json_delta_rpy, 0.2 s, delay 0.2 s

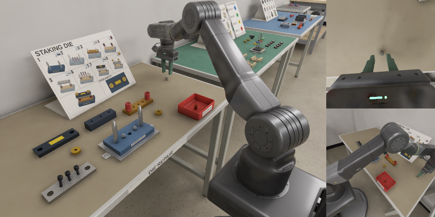R 717 -289 57, -1 0 -100, 100 7 -1, 34. Base. Camera -36 546 544, 57 -61 -54, -73 -68 0

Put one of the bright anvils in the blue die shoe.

{"arm": {"position": {"x": 2.3, "y": 0.7, "z": -10.1}}}
